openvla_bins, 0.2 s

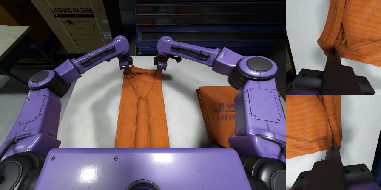R 109 -157 700, 0 39 92, 1 -92 39, 5. L -107 -162 706, 0 39 92, 0 92 -39, 3. Base. Head 0 60. Camera 586, 0 -50 -87

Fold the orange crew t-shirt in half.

128 134 100 143 128 128 0 128 133 99 143 128 128 2 128 128 128 128 128
